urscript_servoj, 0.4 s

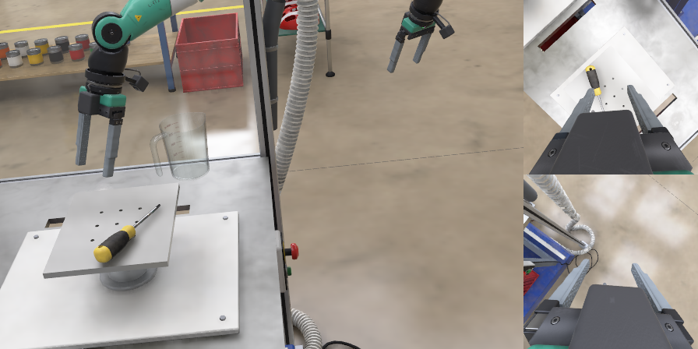R joints -1 -24 87 0 -39 1, 193 -198 972, 39 0 -92, 0 -100 0, 80. L joints 76 34 36 -9 -51 40, 87 682 1054, -4 36 -93, 93 34 9, 62. Torso joints 628. Base. Camera -1008 979 1609, 75 -44 -49, -55 -83 -10
servoj([-0.0155, -0.4263, 1.5177, -0.0079, -0.6893, 0.0215]) # right
rq_move(0) # right
servoj([1.3306, 0.5959, 0.6274, -0.1617, -0.8829, 0.6896]) # left
rq_move(57) # left
set_torso([0.628])
set_base([0.000, 0.000, 0.0000])

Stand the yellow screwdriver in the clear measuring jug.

servoj([-0.0159, -0.4268, 1.5181, -0.0106, -0.6887, 0.0240]) # right
servoj([1.4436, 0.6862, 0.5458, -0.1829, -0.9070, 0.7650]) # left
rq_move(67) # left
